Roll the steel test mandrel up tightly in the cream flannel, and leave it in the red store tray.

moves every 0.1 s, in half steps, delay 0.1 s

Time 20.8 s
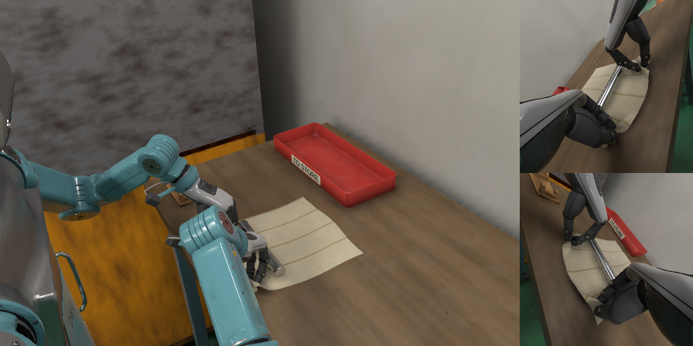C531 R483660420499600501556500583001t515534625i521549625m504551626e489636333 L465660456500600500400500507000t515462625i521447626m504450625e381645479

R502510501t500504499i500499500m500499499 L500510500i500504499m500501500
Rt501515495i499492497m500495497 Lt501486495i499510496m500505497
Rt503526490i498484493m501491495 Lt502475489i498516493m500509495
Rt504533486i497480490m501489494 Lt504469485i497520490m501511494
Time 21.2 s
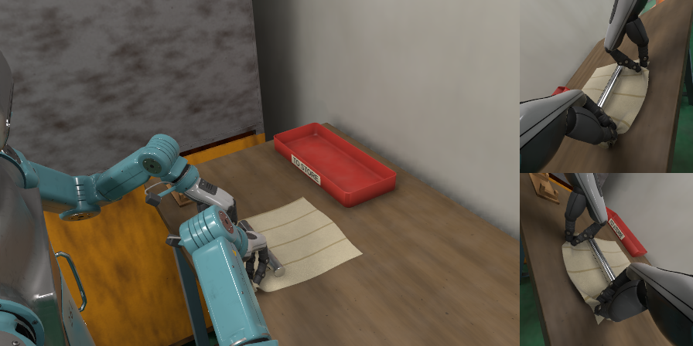C531 R483660421500600501556500583000t515535625i521548625m504548626e489636333 L465660456500600500400500507000t515461625i521450626m504452626e382645479

L501508502
Lt505475488m502506497
hold
hold
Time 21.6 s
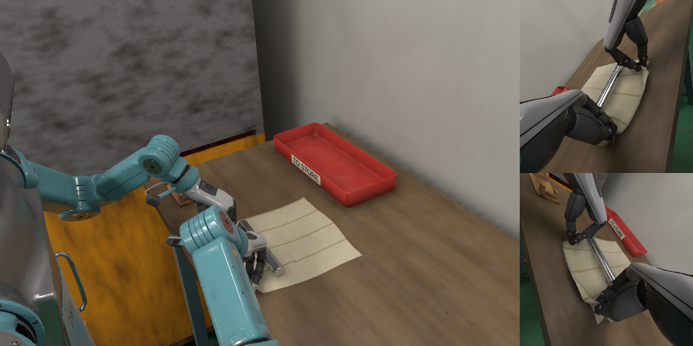C531 R483660421500600501556500583000t515535625i522547625m506547625e489636333 L465660456500600500400500507000t513455623i522453624m503456624e381645479

hold
L501492502
L499482502
L502476501
L500476500
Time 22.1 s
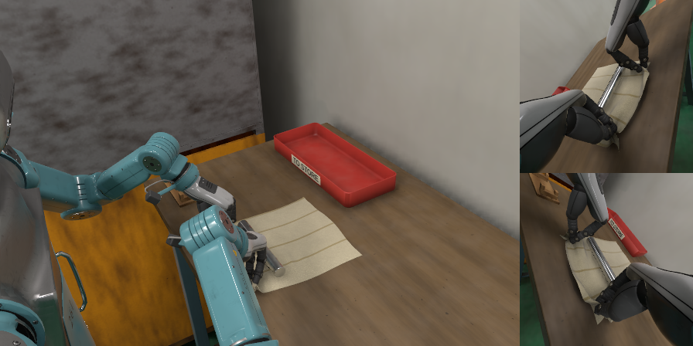C531 R483660421499600501556500583000t515535625i522547625m507547625e489636333 L465658456499600500400499507000t513453623i522453624m503456624e382645479

L500482500m502506496
L500494500
Lt502502501i499499500m501495501
L502502501
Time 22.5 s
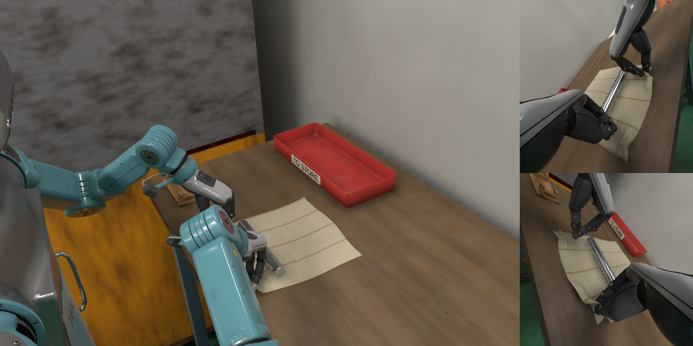C531 R483660421500600501556500583000t515535625i522547625m507547625e489636333 L465655456499600500400499507000t513453623i522453624m503456624e384644480

Lt502500500i499502499
Lt502489495i498511495m501500499
Lt503486494i498514494m500502498
L502500501t503482492i497516493m500504498
L504502501t504480490i497518492m500505497
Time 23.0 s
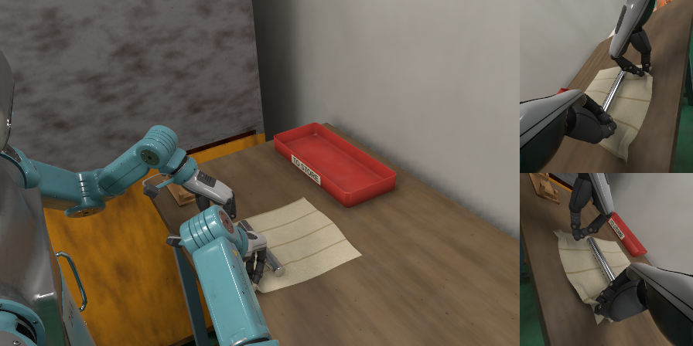C531 R483660421499600501556500583000t515535625i522547625m507547625e489636333 L465655456499600500400499507000t514452622i523449626m504453623e384644480

Lt503486493i495512494m501503498
Lt502491496i496507497m501502499
L500500500t504488494i498511495m501504498
Lt505484492i498513493m501506497
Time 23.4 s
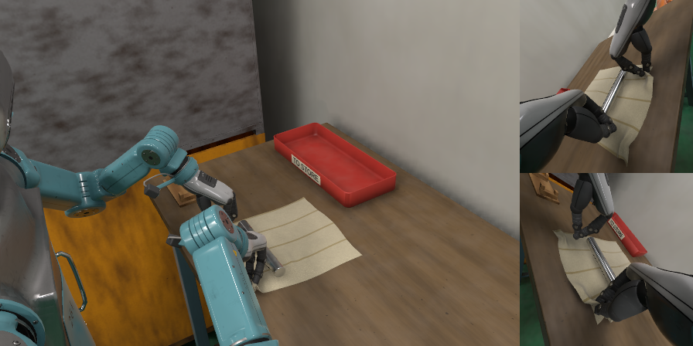C531 R483660421499600501556500583000t515535625i522547625m507547625e489636333 L466655456499600500400499507000t513450622i521452625m504452624e384644480

Lt505486493i499512494m501505497
Lt505484492i499513494m501506497
Lt504483491i496512494m501507497
Li495510495
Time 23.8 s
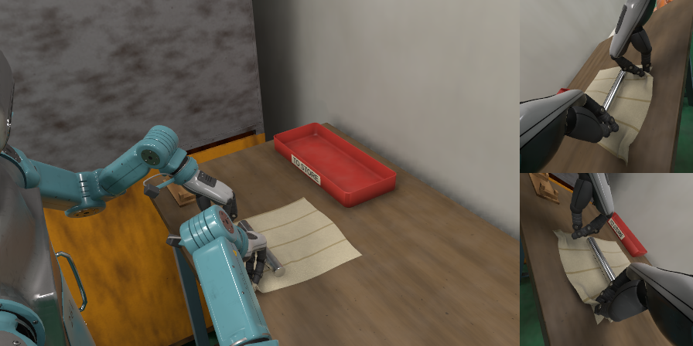C531 R483660421499600501556500583000t515535625i522547625m507547625e489636333 L466655456499600500400499507000t515448621i524455624m504452624e384644480

Lt503486493m501506497
Li499513494
Lt505484491i499513493m501508496
Lt505483491
Li498513493
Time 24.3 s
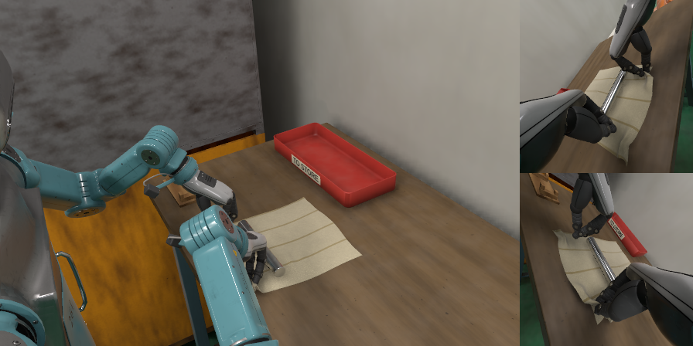C531 R483660421499600501556500583000t515535625i522547625m507547625e489636333 L466655456499600500400499507000t514449621i521454624m504451624e384644480

L499500502t503485492i497512494m500506497
L497500503500504500500t502500498i498501498m500496499
L495502503501508498500t501522504i500482502m499484502
L493502502501510498500t501532504i500474502m500481502
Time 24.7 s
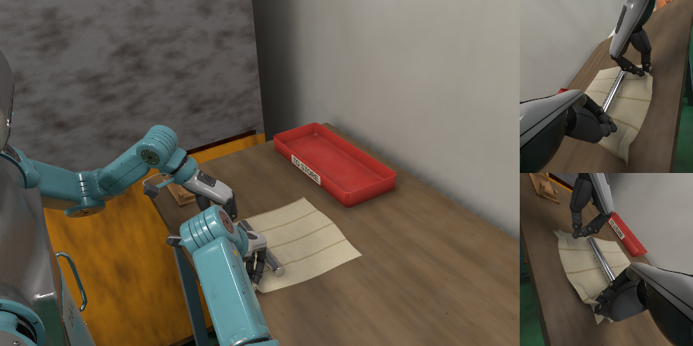C531 R483660421499600501556500583000t515535625i522547625m507547625e489636333 L465655456499600500400499508000t514448620i521454624m504450624e384644480

L493502502500510500500i500474502m500478502
L493502504500510500500i500481502m500485501
L493504502500508500500i500493500
hold
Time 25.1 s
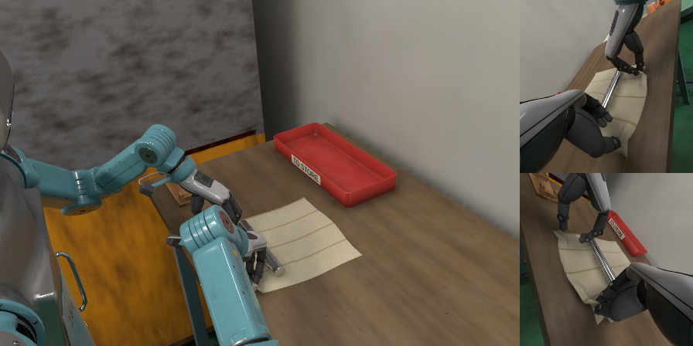C531 R483660421499600501556500583000t515535625i522547625m507547625e489636333 L464655456500600500401500515035t515478624i522428625m504428625e381643481

hold
hold
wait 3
L500512500
L498524499
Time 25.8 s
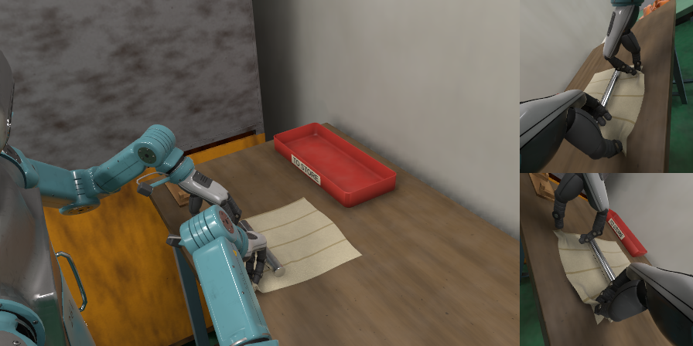C531 R483660421499600501556500583000t515535625i522547625m507547625e489636333 L463655456500600500401500517040t515480624i522426625m504426625e381643482

L498526501
L499520502500502500500
L500516500
L500512500
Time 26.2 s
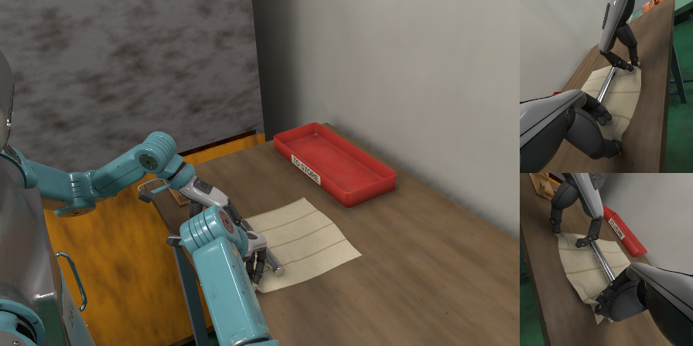C531 R483660421499600501556500583000t515535625i522547625m507547625e489636333 L463660457500600500402500518040t515480624i522426625m504426625e378644481

L500512500
Li499500500
Lt501500500
hold
Lm500499500
L502512501t501495500i500504500m500504500
L504510499
L506510500i500504500m500504500
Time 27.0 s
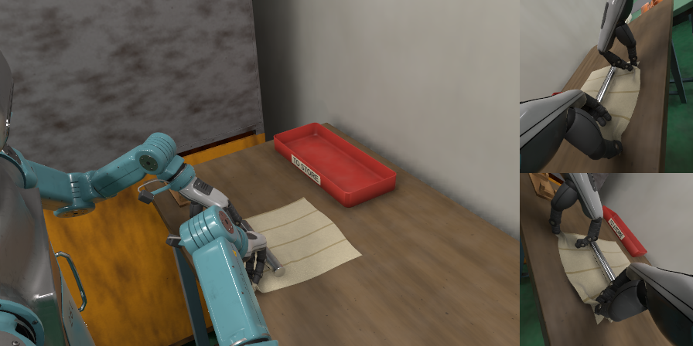C531 R483660421500600501556499583000t515536625i522547625m507547625e489636333 L463660456500600501402500518038t515481624i521427625m504428625e378644481

L506510500t500495500i500504500m500505500
L506508500i500504500
L509508498t500495500i500504500m500504500
L509508498t500495500i500504500m500505500
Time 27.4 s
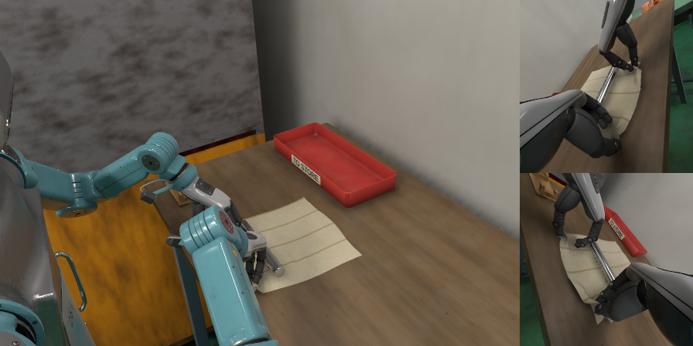C531 R483660421500600501556500583000t515536625i522547625m507547625e489636333 L464660456500600501402500518030t515478624i521432625m504433625e379644480

L509510498t501494500i500504500
L509508498i500504500m500505500
L509508498t501493499i500504500m500505500
L508508500t501492499i500504500m500505500
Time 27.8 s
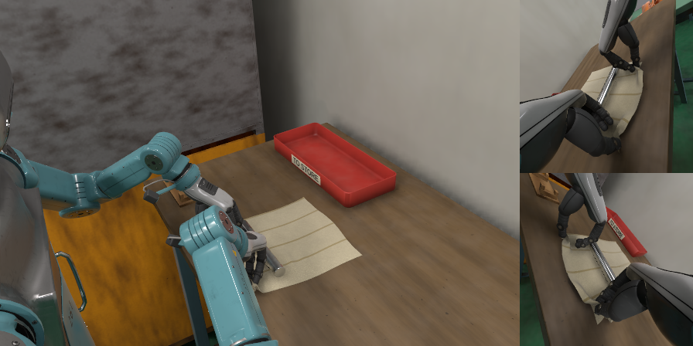C531 R483660421500600501556500583000t515536625i522547625m507547625e489636333 L466660456500600501402500518023t515476625i521437625m504439625e381644480

L508508500i500504500m500505500
L506508500i500504500m500505500
L506510500t500495500i500504500m500505500
Li500504500m500505500
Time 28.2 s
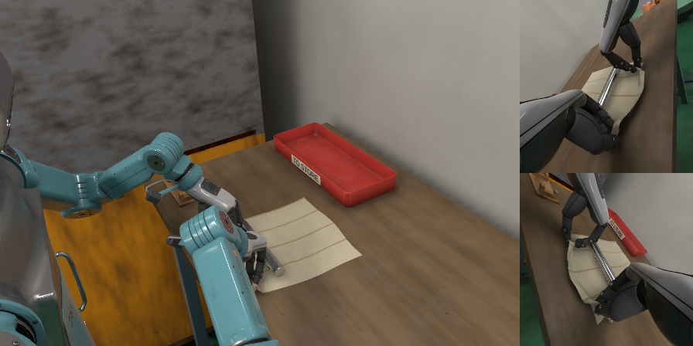C531 R483660421500600501556500583000t515536625i522547625m507547625e489636333 L467660456500600500402500518012t515471624i521443625m504445625e382644480

L504508501t500495500i500504500m500505500
Lt500493500i500504500m500505500
L504508499t500493500i500504500m500504500
Lt500492499i500504500m500503500
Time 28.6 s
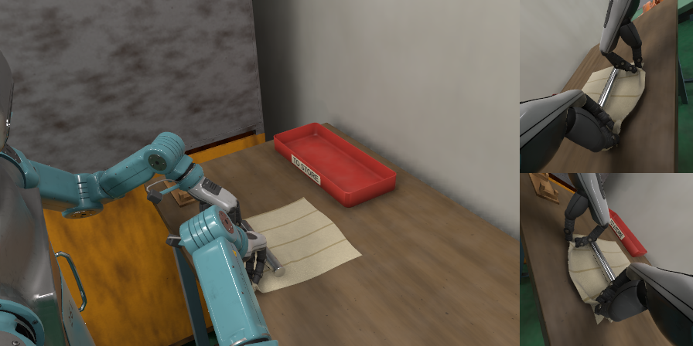C531 R483660421500600501556500583000t515536625i522547625m507547626e489636333 L467660456500600501402500518004t515468625i521447625m504451625e383644480

Lt500491499i500505499
Lt500491499
Lt500492499i500503499
Lt501486496i500507498m500504498
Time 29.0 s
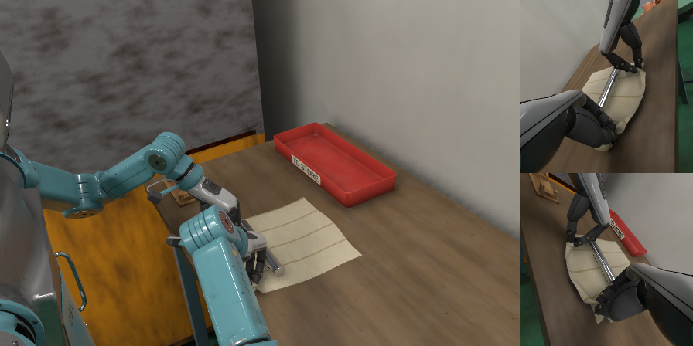C531 R483660421500600501556499583000t515536625i522547625m507547626e489636333 L467660455500600501402500518000t515464626i521450625m504453626e383644480

Lt503476490i499514494m501507496
Lt504467485i497520490m501510494
hold
Li494515492
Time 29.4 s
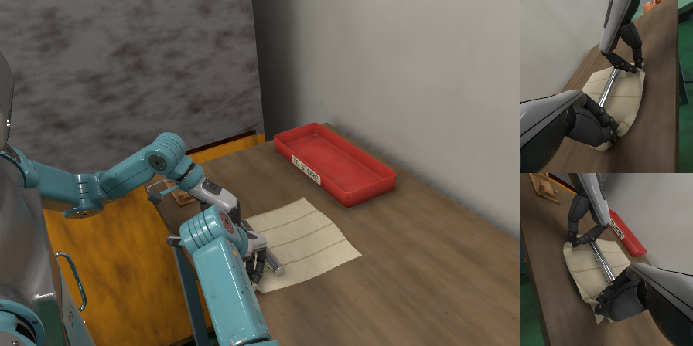C531 R483660421500600501556500583000t515536625i522547625m507547626e489636333 L468660455500600501402500518000t514460624i524453625m505453625e383645480

Li495517491
Li496518491
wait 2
R510498503 L503496503
R517486507 L507484504
R520476508 L508476507
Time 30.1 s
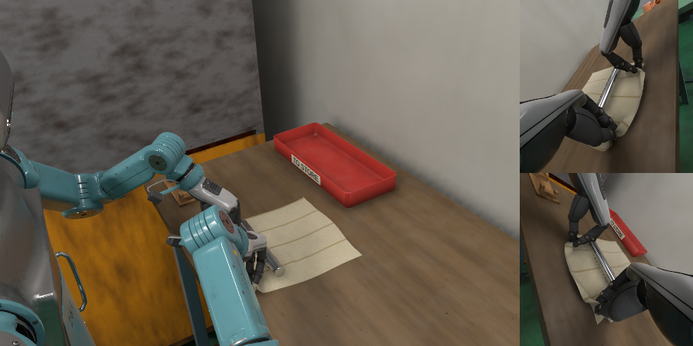C531 R484660421499600500556500583000t515536625i522547625m507547625e489635334 L468659456500600501402500518000t513460624i522452625m506454625e384644480

R516476503 L506474506
R510484501 L503482503
hold
hold
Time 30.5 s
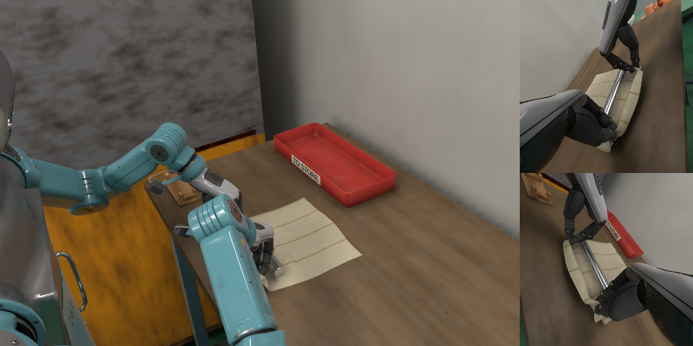C531 R487655422500600501556500583000t515536625i522547625m507547625e491633335 L469655457500600500402500518000t513460624i522452625m506454625e386643481

hold
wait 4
R513490506 L513492506
R528482513 L525484514
R537480517 L536484519
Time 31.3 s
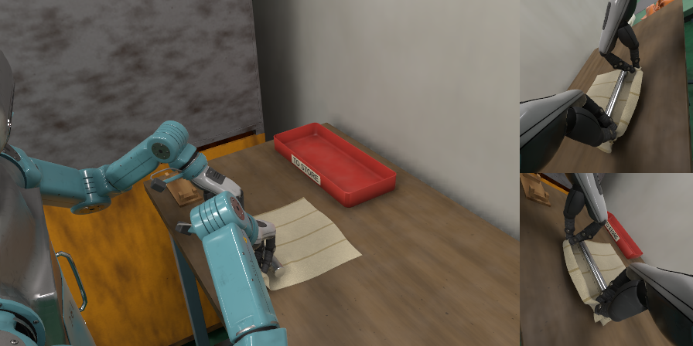C531 R489654423500600501556500583000t515536625i522547625m507547625e491632335 L471654458500600500402500518000t513460624i522452625m506454625e388642481

R538486518 L542490521
R540494519 L544496520
R542502521 L542500519
R540508520 L540506519
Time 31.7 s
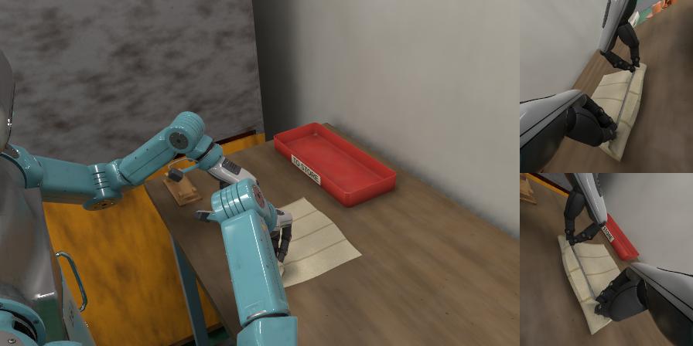C531 R497652427499600500556500583000t515536625i522547625m507547625e492629338 L479652462500600500402500518000t513460624i522452625m506454625e395640481

R536510519 L538510520
R529514515 L529516515
R522518509 L519518512
R514524502 L510524507
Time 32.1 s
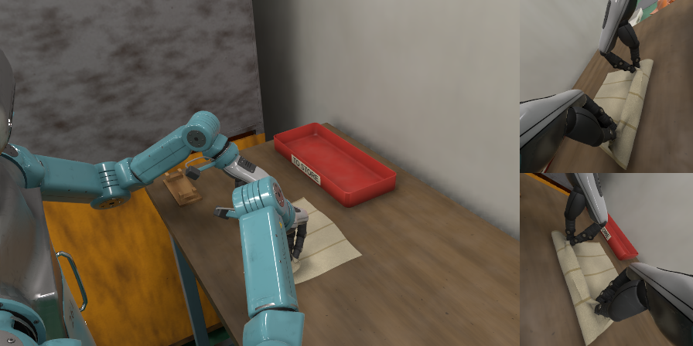C531 R504654430499600500556500583000t515536625i522547625m507547626e492628340 L486654465500600500402500518000t513460624i522452625m506454625e400639480

R508526500 L505526506
R504518499t503529488i497483492 L501520502
Rt504532485i497481490
hold
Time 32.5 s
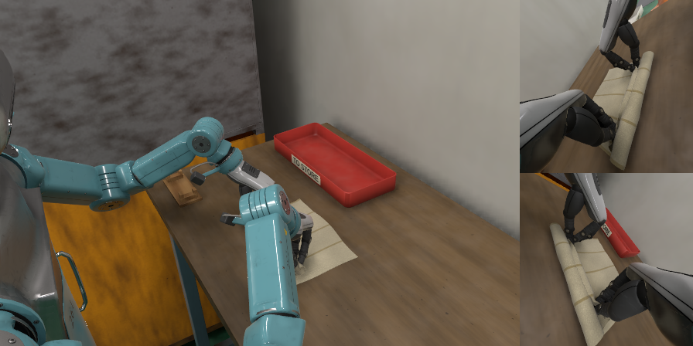C531 R506658431500600501556500583000t515536625i522548625m507547625e492629340 L488658466500600500402500518000t513460624i522452625m506454625e400640479

R498502499
Rt504532486
hold
Rt504531486
R501500502t503525489i498486493m498493495 Lt504477490i497513494m499506496
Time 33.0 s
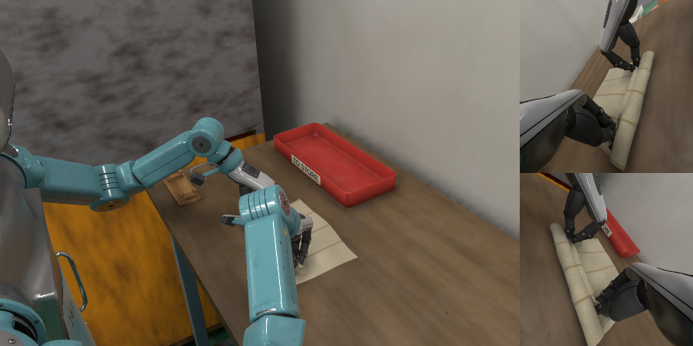C531 R506658431500600501556500583000t515536625i521548625m507548626e492629340 L488658466500600500402500518000t513460624i522452625m506454625e400640479

Rt501510496i500501499m498504498 L502502499t503494496i499499498m499494499
R503500505t500496499i500513501m498517501 Lt502508500i499486501m499488500
R503500505t500492500i499514500m500516501 L505500497t503512500i499486500m500486500
R503500505t500489501i499514500m500512501 L507498498t503514502i498485500m500487501
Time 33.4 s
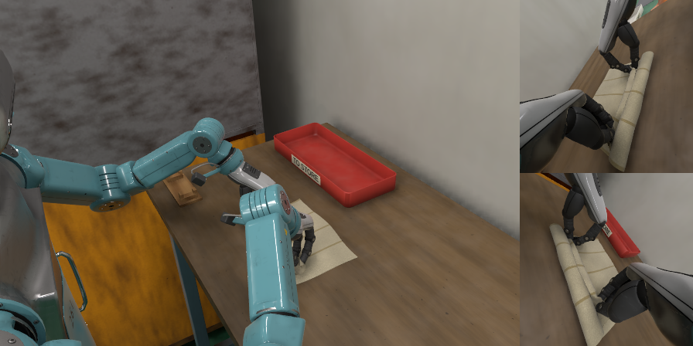C531 R506658431499600500556500583005t515537623i521556625m504558625e492629340 L488658466500600500402500518002t514462623i522444625m504445625e400640479

R503500503t500494501i500507500m500504500 L506498500t501511501i499494500
R503500503i500502500 L504498499t501508501m500497500
R501498504t500499500 L504498499
R501494504 L504492499
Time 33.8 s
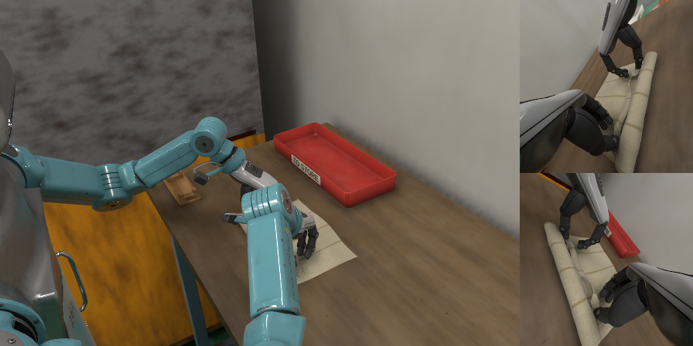C531 R507658432500600500556500583021t515529625i521565625m504564625e492629341 L489657466500600500402500518023t516473624i521435625m504436625e401639479

R501486502 L502486501t500502500
R501474502t500501500 L502474501t499498500i500501500
R501462502 L502462501500498500500t499496500
R493460502502504499500 L502456507500494500500t499496500
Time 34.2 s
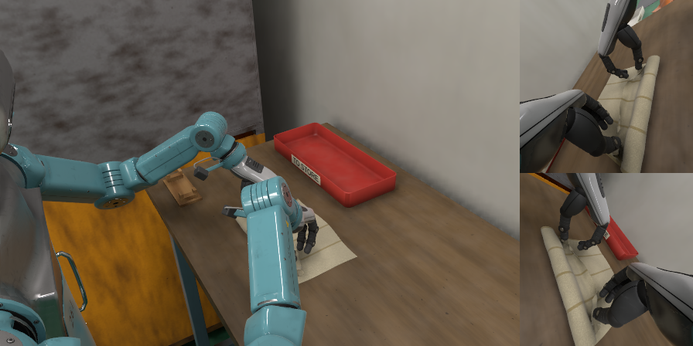C531 R507654433500600501556500583020t515529624i521565625m504564625e492627342 L490653466500600500402500518024t515475625i521436625m504436625e403638479

R483466501504508495500 L499458516500488500500t500497500
R468480501508514488500e500502500 L496466534500480500500
R456492499513520485500 L493474550500472500500
R449500495516524482500 L495480557500466500500
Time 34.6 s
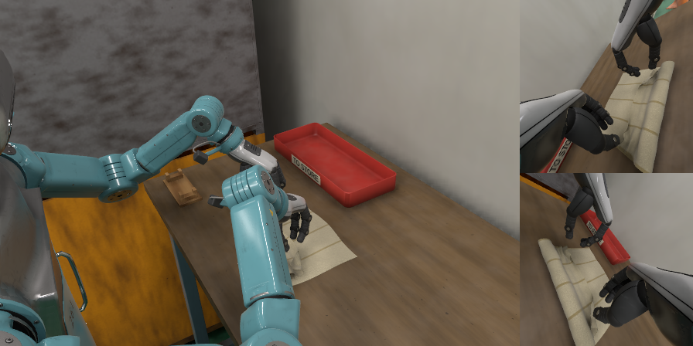C531 R502648433506600505562493578020t515530624i521565625m504564625e493626343 L490645471500600500400500507020t515471625i521436625m504436625e405634481

R447500496516526482500 L497480558500464500500
R445502496514526481500 L498480556500464500500
R444502498514526481500 L498480554500466500500
R444506498517526480500 L502484549500468500500
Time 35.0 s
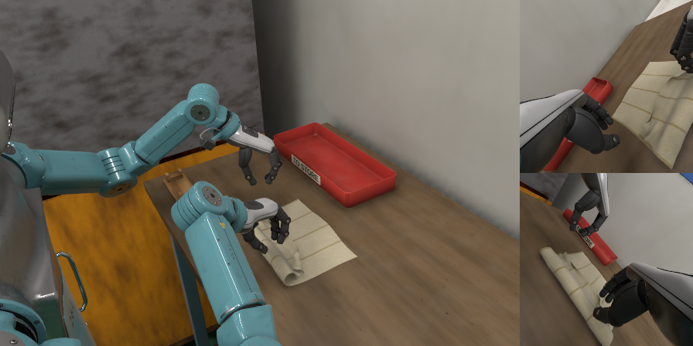C531 R492648432521597514573475564020t515530624i521565625m504564625e489631344 L489641483500600500402500481020t515471625i521436625m504436625e404632483

R444508498517526480500 L508490542502470501500
R444506498516526482500e464516537 L512492535502472501500
R446504500516526482500e468504543 L514492529500474500500
R462502501510518486500e479498533 L509494519501484498500
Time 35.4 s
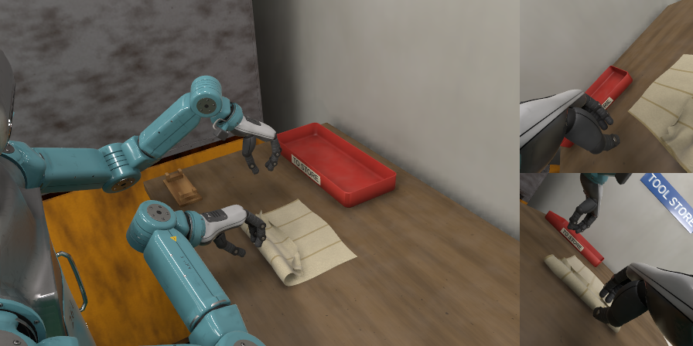C531 R481649432537591521579458545020t515530624i521565625m504564625e481637350 L490639491500600500408500461020t515471625i521436625m504436625e407629484

hold
R498500499 L502502501502498501500
hold
L500500500
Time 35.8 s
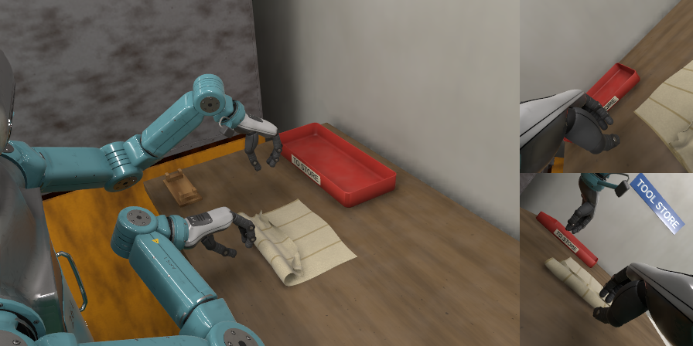C531 R477649432542588521579453539020t515530624i521565625m504564625e479636355 L491638493500600500410500456020t515471625i521436625m504436625e408628483

Rt502500500i500502501
Rt523510498i501516502m500510503
Rt544528487i503547495m500534505
Rt546546472i504562482m500563494
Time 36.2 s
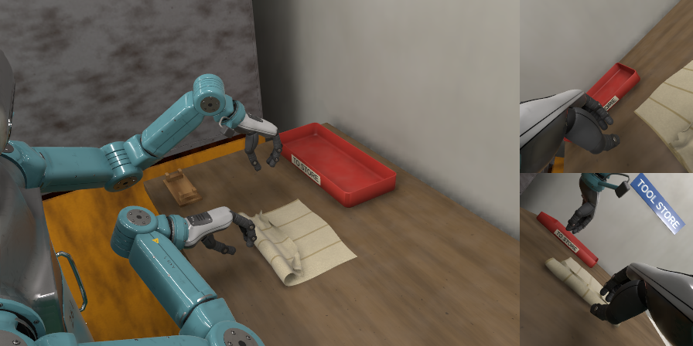C531 R477649432542588521579453539024t530535624i522576627m504571628e479636355 L491638493500600501410500456020t515471625i521436625m504436625e408628483

Rt525555459i504553474m500571477
Rt498548461i503530480m500547477
Rt487530475i501513489
Rt489513490i501507493m501509491
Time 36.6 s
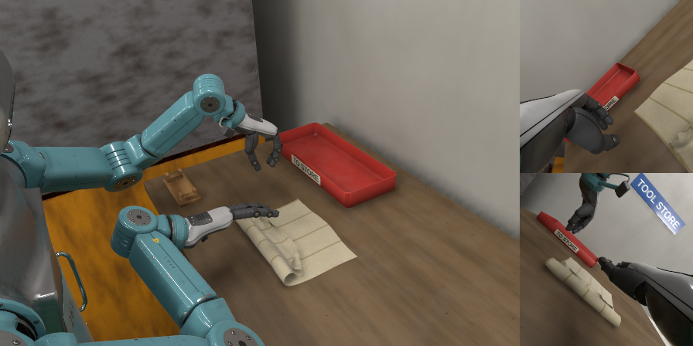C531 R477649432542588521579453539031t565596579i526639602m504646609e479636355 L491638493500600501410500456020t515471625i521436625m504436625e408628483

Rt495505497m501506494
R500512500t497502499
R499538498t498500501
R497560497t500499501
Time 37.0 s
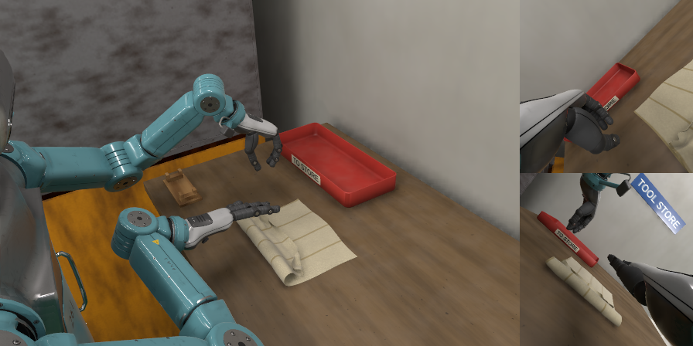C531 R477651432542588521579453539029t557604573i527643597m505653603e479637354 L491638493500600501410500456020t515471625i521436625m504436625e408628483

R496568499
R496564501t497501500e489520488
R498556501t499501500e490514491
R498548499e490514491
